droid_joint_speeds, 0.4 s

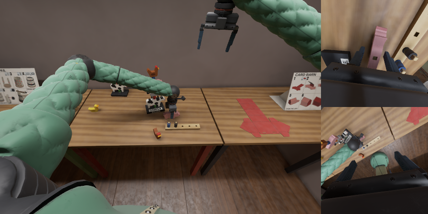R joints 91 26 -66 97 -86 114 -108, 762 -28 546, 0 0 -100, 0 -100 0, 110. L joints 85 35 -113 98 82 -65 -2, 764 134 49, 0 0 -100, -92 -38 0, 56. Torso joints 759. Base. Camera 146 26 741, 68 21 -70, 30 -96 0

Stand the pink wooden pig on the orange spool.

[0.00, 0.00, 0.00, 0.00, 0.00, 0.00, 0.00, 0.00, -0.03, -0.01, 0.00, -0.02, -0.02, 0.01, 0.00, 0.49, 0.000, 0.000, 0.000, 0.000]
